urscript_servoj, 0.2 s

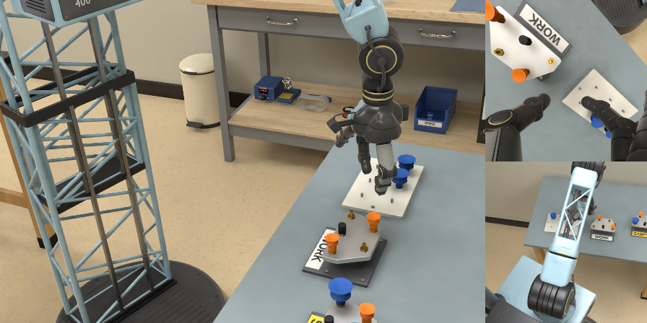R joints -12 65 12 94 -24 25 -109, 690 239 982, -3 1 -100, -84 54 3, 52, tips 0 -39 176, 30 124 157, 0 36 178, -30 124 157. Torso joints 853. Camera 1327 -689 1709, -64 57 -52, 70 71 -8
servoj([-0.2034, 1.1352, 0.2037, 1.6400, -0.4123, 0.4296, -1.9027])
rq_move(168)
set_thumb([0.000, -0.039, 0.176])
set_index([0.030, 0.124, 0.157])
set_middle([0.000, 0.036, 0.178])
set_ring([-0.030, 0.124, 0.157])
set_torso([0.853])

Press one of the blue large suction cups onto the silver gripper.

servoj([-0.2727, 1.1422, 0.1945, 1.6190, -0.3908, 0.4303, -1.8955])
rq_move(169)
set_thumb([0.000, -0.038, 0.176])
set_middle([0.000, 0.037, 0.178])
set_torso([0.852])
